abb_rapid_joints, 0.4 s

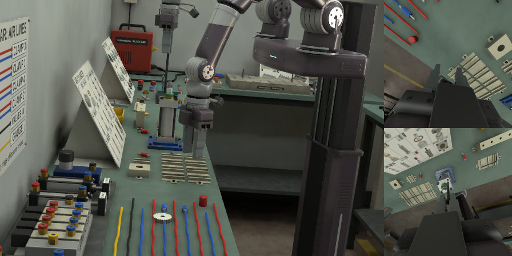R joints -6 18 28 92 0 42 28, 455 -144 333, 1 0 -100, -37 -93 0, 12. L joints 20 56 29 70 0 25 -1, 473 339 111, 0 0 -100, 34 -94 0, 39. Torso joints 925. Base. Camera 930 1868 543, -27 -93 -22, -96 26 9
T_ROB_R: MoveAbsJ [-6.5,17.7,28.3,92.0,0.0,41.6,28.5], vmax, fine, tool0;
T_ROB_R: g_MoveTo 12.3;
T_ROB_L: MoveAbsJ [20.1,55.8,29.2,70.3,0.4,24.6,-0.6], vmax, fine, tool0;
T_ROB_L: g_MoveTo 38.7;
Set_torso [925.1];
Set_base [0.0,0.0,0.0];

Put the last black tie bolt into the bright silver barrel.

T_ROB_R: MoveAbsJ [-5.8,19.7,28.2,90.4,0.0,41.2,27.8], vmax, fine, tool0;
T_ROB_R: g_MoveTo 0.0;
Set_base [0.0,0.1,0.0];
